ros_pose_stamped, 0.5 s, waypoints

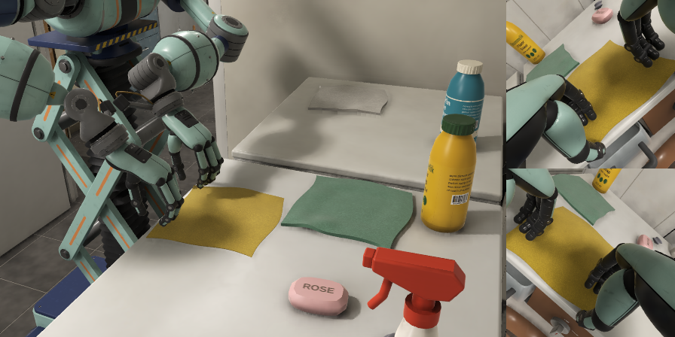R 420 -412 37, -3 0 -100, 98 18 -3, 34, tips 15 23 124, 21 71 126, 4 71 126, -12 72 122. L 418 -273 32, -2 1 -100, -98 17 2, 34, tips 15 -22 124, 21 -71 125, 4 -71 125, -12 -72 122. Camera 898 -1069 526, -35 81 -46, 92 39 -2
right_pose: {position: {x: 0.4204, y: -0.4118, z: 0.0365}, orientation: {x: -0.639, y: -0.769, z: 0.010, w: 0.013}}
right_gripper: {position: 0.0339}
right_thumb: {thumb_x: 0.0151, thumb_y: 0.0226, thumb_z: 0.1244}
right_index: {index_x: 0.0212, index_y: 0.0715, index_z: 0.1259}
right_middle: {middle_x: 0.0041, middle_y: 0.0714, middle_z: 0.1257}
right_ring: {ring_x: -0.0124, ring_y: 0.0719, ring_z: 0.1217}
left_pose: {position: {x: 0.4180, y: -0.2729, z: 0.0318}, orientation: {x: 0.643, y: -0.766, z: -0.009, w: 0.006}}
left_gripper: {position: 0.0343}
left_thumb: {thumb_x: 0.0151, thumb_y: -0.0219, thumb_z: 0.1244}
left_index: {index_x: 0.0209, index_y: -0.0712, index_z: 0.1254}
left_middle: {middle_x: 0.0041, middle_y: -0.0712, middle_z: 0.1253}
left_ring: {ring_x: -0.0124, ring_y: -0.0719, ring_z: 0.1216}

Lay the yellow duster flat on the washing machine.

right_pose: {position: {x: 0.4272, y: -0.4128, z: 0.0119}, orientation: {x: -0.635, y: -0.772, z: 0.025, w: 0.028}}
right_gripper: {position: 0.0340}
right_thumb: {thumb_x: 0.0150, thumb_y: 0.0227, thumb_z: 0.1244}
right_index: {index_x: 0.0212, index_y: 0.0712, index_z: 0.1257}
right_middle: {middle_x: 0.0041, middle_y: 0.0714, middle_z: 0.1251}
left_pose: {position: {x: 0.4234, y: -0.2734, z: 0.0073}, orientation: {x: 0.645, y: -0.764, z: -0.020, w: 0.017}}
left_gripper: {position: 0.0341}
left_thumb: {thumb_x: 0.0152, thumb_y: -0.0217, thumb_z: 0.1244}
left_index: {index_x: 0.0209, index_y: -0.0709, index_z: 0.1256}
left_ring: {ring_x: -0.0125, ring_y: -0.0718, ring_z: 0.1216}
